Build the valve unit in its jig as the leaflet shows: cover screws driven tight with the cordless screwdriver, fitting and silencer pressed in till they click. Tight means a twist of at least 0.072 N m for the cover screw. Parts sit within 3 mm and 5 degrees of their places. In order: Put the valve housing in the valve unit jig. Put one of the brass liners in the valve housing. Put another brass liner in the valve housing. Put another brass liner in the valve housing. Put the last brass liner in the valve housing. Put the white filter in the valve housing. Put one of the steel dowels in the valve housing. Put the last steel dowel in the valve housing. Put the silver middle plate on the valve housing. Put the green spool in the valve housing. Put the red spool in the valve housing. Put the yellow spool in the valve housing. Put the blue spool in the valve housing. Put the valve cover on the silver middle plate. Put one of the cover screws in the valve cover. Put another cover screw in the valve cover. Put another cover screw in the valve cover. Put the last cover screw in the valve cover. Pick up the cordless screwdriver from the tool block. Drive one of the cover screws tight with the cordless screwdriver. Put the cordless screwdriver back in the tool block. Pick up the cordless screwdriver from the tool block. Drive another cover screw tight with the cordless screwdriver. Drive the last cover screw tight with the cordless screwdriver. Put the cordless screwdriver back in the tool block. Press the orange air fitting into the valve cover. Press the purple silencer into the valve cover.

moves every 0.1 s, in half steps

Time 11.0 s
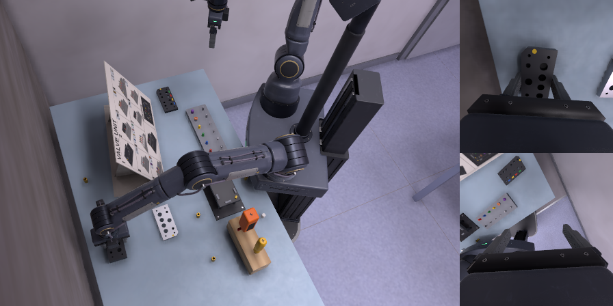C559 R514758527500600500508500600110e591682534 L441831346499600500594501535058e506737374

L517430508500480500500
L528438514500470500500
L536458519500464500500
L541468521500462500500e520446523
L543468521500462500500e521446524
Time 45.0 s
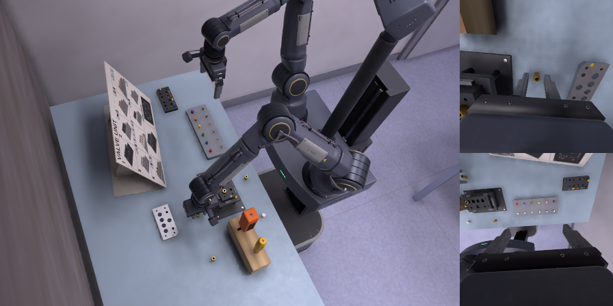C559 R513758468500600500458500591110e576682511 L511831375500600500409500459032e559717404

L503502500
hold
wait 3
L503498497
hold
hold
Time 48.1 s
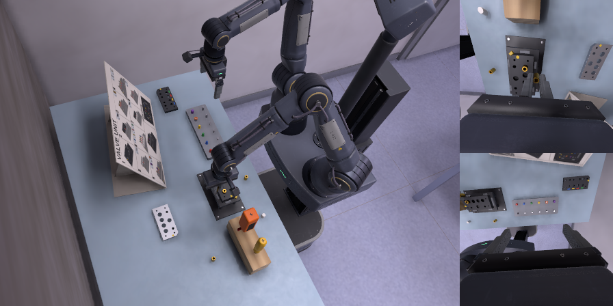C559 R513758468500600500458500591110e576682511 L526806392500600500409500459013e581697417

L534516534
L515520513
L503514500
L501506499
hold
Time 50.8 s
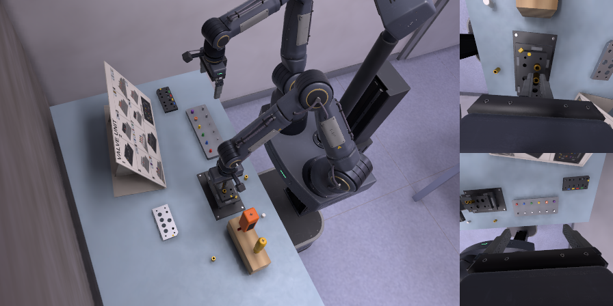C559 R513758468500600500458500591110e576682511 L530811397500600499409500459013e581698420

L501504499
hold
L504504498
L503504500
L503504500
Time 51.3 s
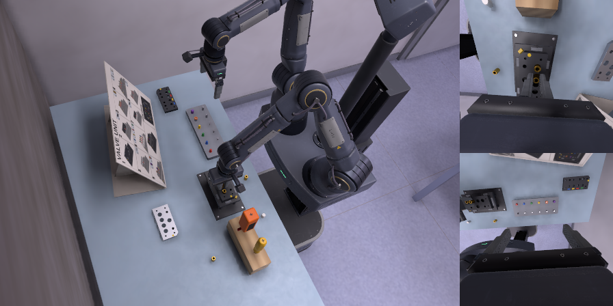C559 R513758468500600500458500591110e576682511 L530812397500600499409500459013e581698420

L503502500
L503502500
L503504500
L503504500
L503502500
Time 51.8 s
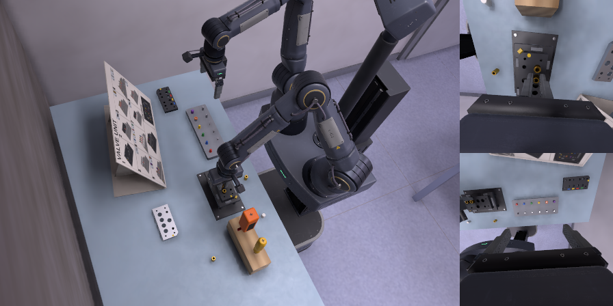C559 R513758468500600500458500591110e576682511 L530813397500600499409500459013e580699420

L503502500
L504502498
L504502498
hold
L503504500
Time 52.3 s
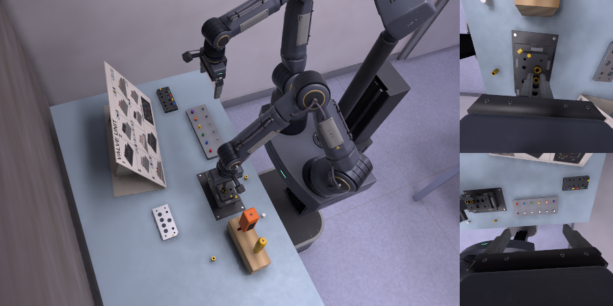C559 R513758468500600500458500591110e576682511 L530814397500600499409499459013e580699420

hold
hold
L503498500
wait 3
L501500499500500500515
L501500499500500500511
hold
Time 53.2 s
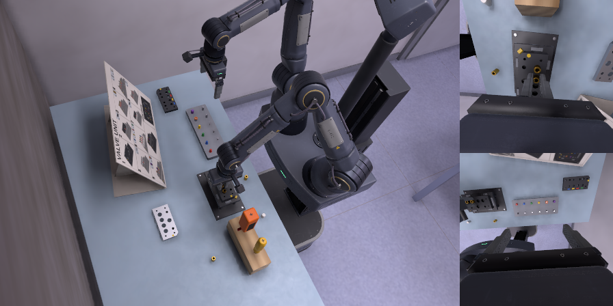C559 R513758468500600500458500591110e576682511 L530814397500600499409500459013e580699420

hold
hold
hold
hold
hold
L503490497
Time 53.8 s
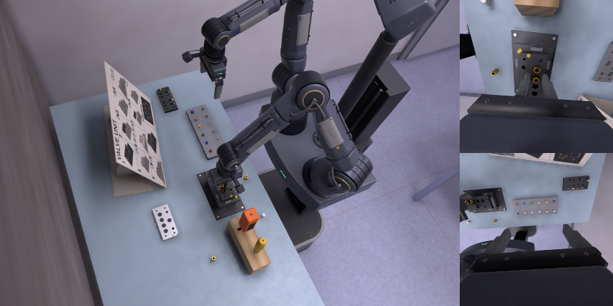C559 R513758468500600500458500591110e576682511 L530814397500600499409500459024e580699420

L501480496
L494460492
L485446484500500500503
L467458465
L451480444500500500505
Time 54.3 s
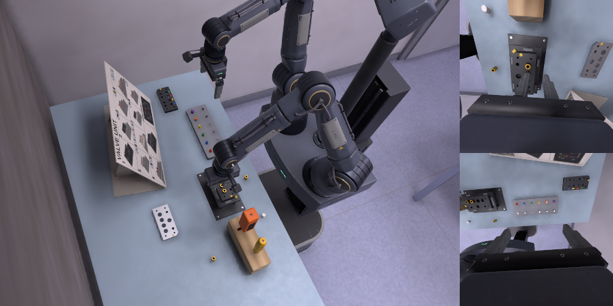C559 R513758468500600500458500591110e576682511 L525804391500600499409500459029e582696417

L440498435
L439502434
L443502432
L451504429501498501503
L468508422
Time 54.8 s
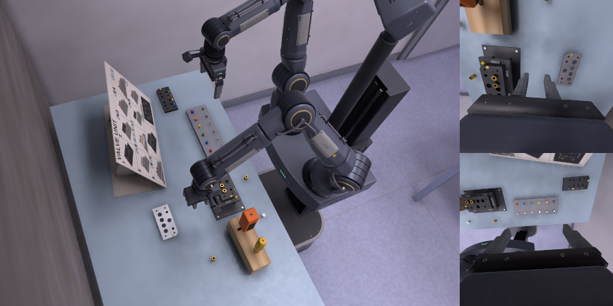C559 R513758468500600500458500591110e576682511 L510805373500600500409500458032e569704406

L485512416500500500500
L507512415
L524514414
L534516418e495504455
L540520423e496504456
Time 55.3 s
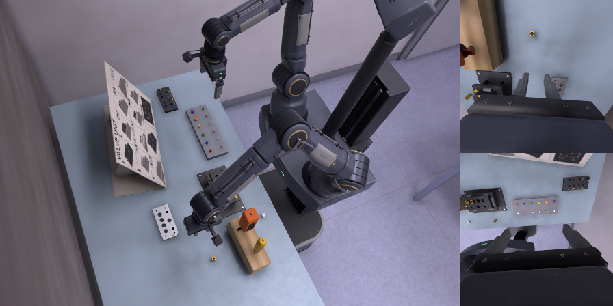C559 R513758468500600500458500591110e576682511 L514809351501600500409500458032e565707392

L543526429e498506458
L545534436
L546546450
L539548466
L530540479
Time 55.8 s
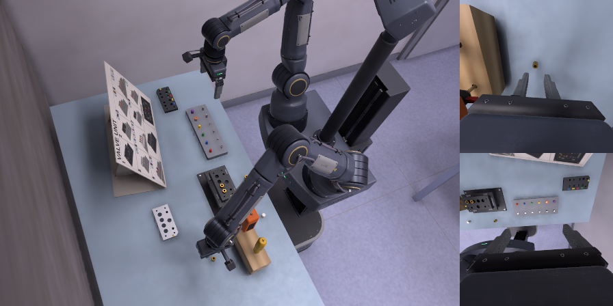C559 R513758467500600500458500591110e576682511 L524820337501600500409500458032e564710382

L518524486
L508510494
L504502498
hold
hold
L501506499
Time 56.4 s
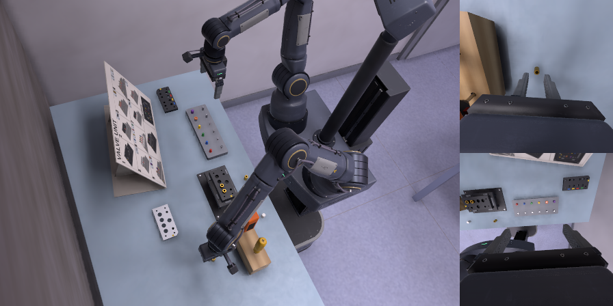C559 R513758468500600500458500591110e576682511 L526823336500600500409500458032e564711380

L503516497
L503530497
L503538497
L501534499
L503522500
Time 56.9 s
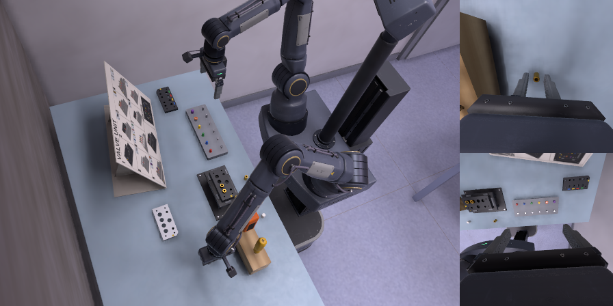C559 R513758467500600500458500591110e576682511 L526831335501600500409501458032e561716377

L503510500
hold
hold
hold
L501498501500500500475
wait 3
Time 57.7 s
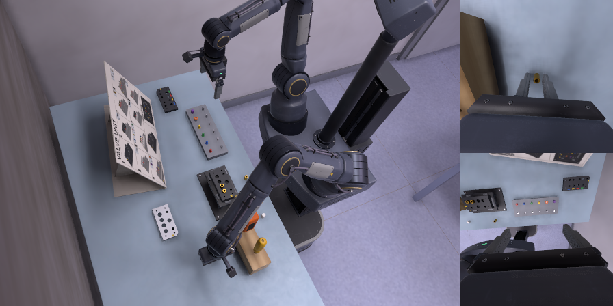C559 R513758468500600500458500591110e576682511 L526832335501600500409500458018e560716377

hold
hold
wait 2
L501490499
L500480497
L499460499
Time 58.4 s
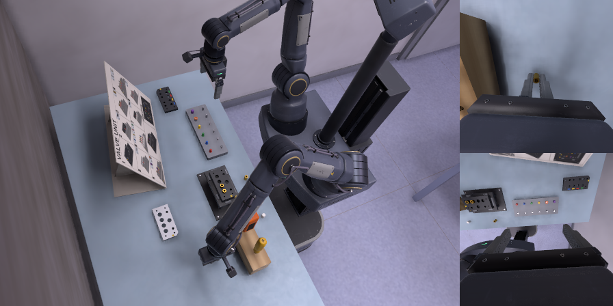C559 R513758467500600500458500591110e576682511 L526830335501600500409500458013e561715377

L496444502
L487434518
L478434536
L469446558
L461460573
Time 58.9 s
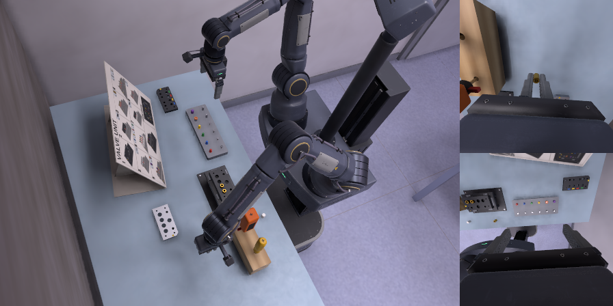C559 R513758467500600500458500591110e576682511 L521815342500600500409500458013e565708385

L460472580
L461476578e498500555
L465476577e498502552
L467478578
L477478582
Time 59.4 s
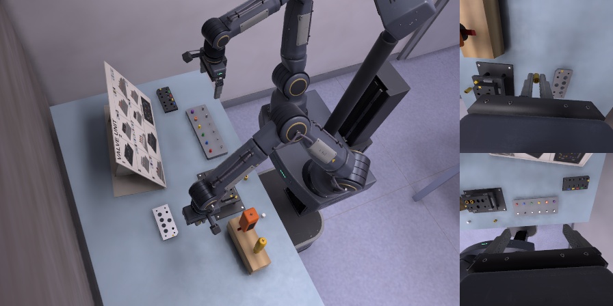C559 R513758468500600500458500591110e576682511 L510808363501600500409500458013e565707399

L493480585
L513484587
L530488586
L545492579
L556494572
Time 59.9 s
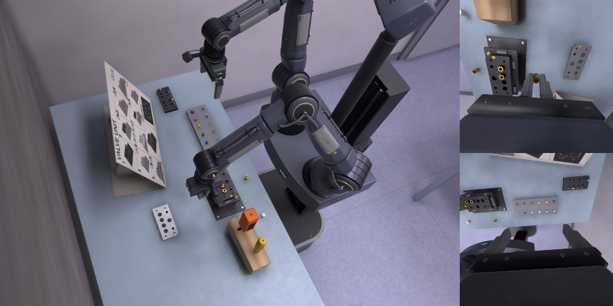C559 R513758468500600500458500591110e576682511 L514805385500600499409500458013e573702412

L564498569
L563500565
L552512553e534488537
L539522538
L519526517
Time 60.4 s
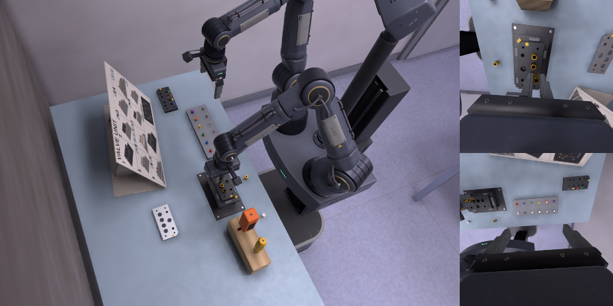C559 R513758468500600500458500591110e576682511 L527807401500600500409500458013e583697422

L509522505
hold
L503502500
hold
hold
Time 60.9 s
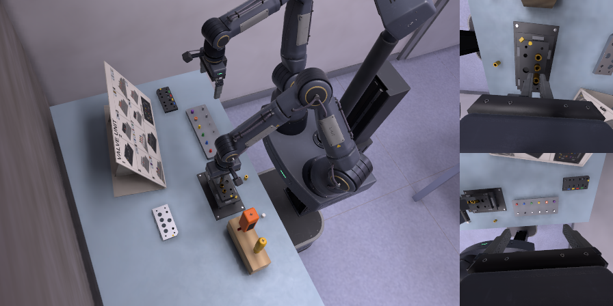C559 R513758468500600500458500591110e576682511 L528810402501600500409500458013e582698422

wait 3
L501500499
L500502500
L500504500
L503504500
L504502498
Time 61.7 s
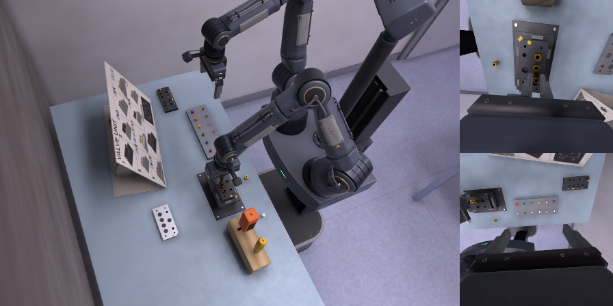C559 R513758468500600500458500591110e576682511 L528811402501600500409500458013e581699423

L504502498
L501504499
L501504499
L501504499
L503504500
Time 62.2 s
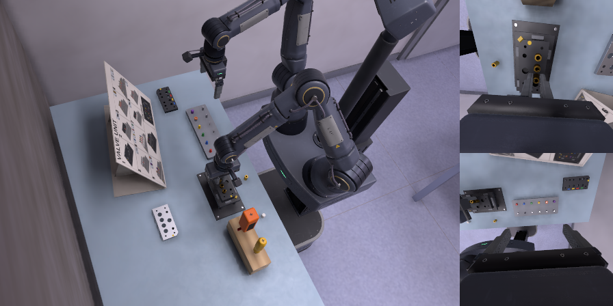C559 R513758468500600500458500591110e576682511 L528812402501600500409501458013e580699422

L504504498
L504504498
L503504500
L503504500
L501504499
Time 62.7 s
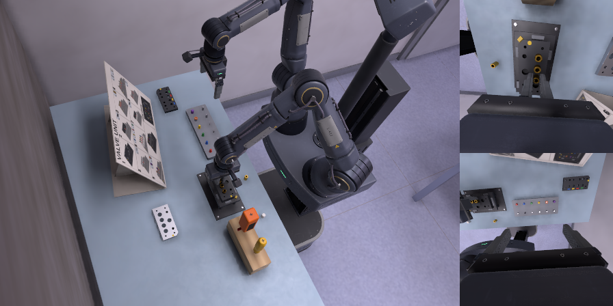C559 R513758468500600500458500591110e576682511 L528813402501600500409500458013e580700423

hold
L501502499
L501502499
L501502499
L501502499
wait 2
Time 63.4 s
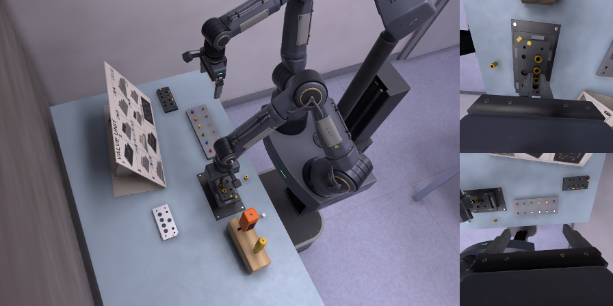C559 R513758468500600500458500591110e576682511 L528814402501600500409501458013e579700422

L501498499
hold
hold
hold
L503500500500500500514
L503500500500500500511
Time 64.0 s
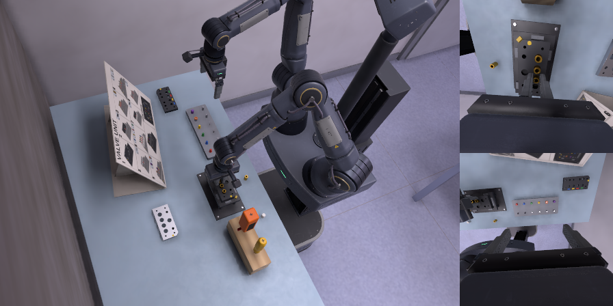C559 R513758468500600500458500591110e576682511 L528814402501600500409501458013e579700422

hold
hold
hold
hold
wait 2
L503488500
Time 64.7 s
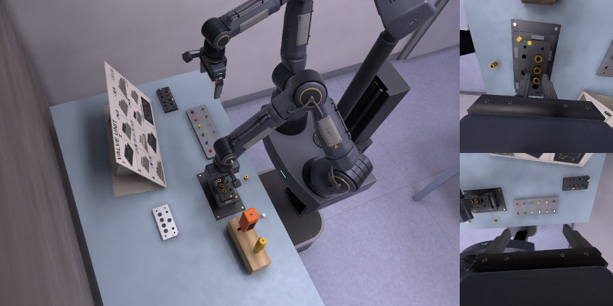C559 R513758468500600500458500591110e576682511 L528814402501600500409501458024e579700422

L506478500500500503500
L513460504
L526450510500500500503
L551462524
L571484535500500500505
